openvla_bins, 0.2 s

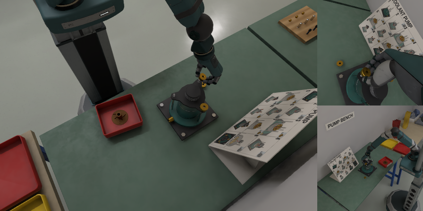R 168 -109 781, -25 32 91, 85 53 5, 21, tips 15 30 124, 24 68 126, 6 64 125. Base. Camera 837, 0 -45 -89

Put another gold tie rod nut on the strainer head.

127 129 129 128 128 128 17 128 128 128 128 128 128 128 128 128 128 128 128
